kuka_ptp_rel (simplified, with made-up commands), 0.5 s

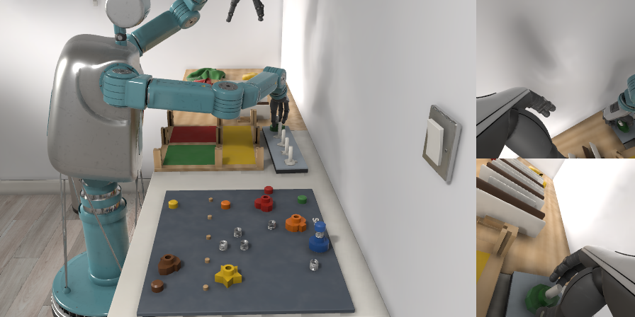R joints 96 18 -81 66 83 -56 1, 662 -24 51, -4 3 -100, 68 73 -1, 42, tips 15 18 124, 21 75 125, 4 75 125. L joints 128 12 -55 72 66 -115 51, 561 81 413, 0 0 -100, -100 0 0, 96, tips 15 12 123, 21 -106 124, 4 -106 125. Torso joints 180. Base. Camera 103 -1614 652, 23 88 -41, 97 -25 0

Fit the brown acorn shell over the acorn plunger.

R: PTP_REL {A1 1.28, A2 0.26, A3 0.70, A4 0.52, A5 0.53, A6 -1.54, A7 0.32}
R: GRIP(41.9)
